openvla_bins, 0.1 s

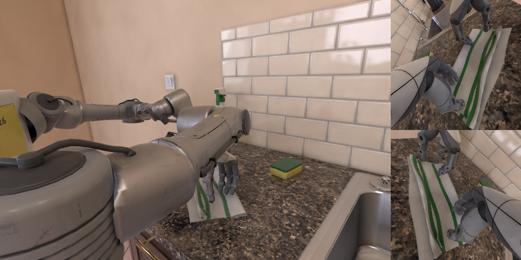R 60 169 605, 0 98 21, 62 -16 77, 45, tips 14 20 134, 25 82 135, 6 82 135, -11 82 132. L 21 119 779, -2 94 33, -87 -18 46, 46, tips 14 -20 134, 25 -82 135, 6 -81 135, -11 -82 131. Camera 1284, -7 -96 -28

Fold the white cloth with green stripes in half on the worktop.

128 130 129 128 124 126 112 128 128 128 128 128 128 128 128 128 128 128 128 128 130 128 128 133 128 112 128 128 128 128 128 128 128 128 128 128 128 128
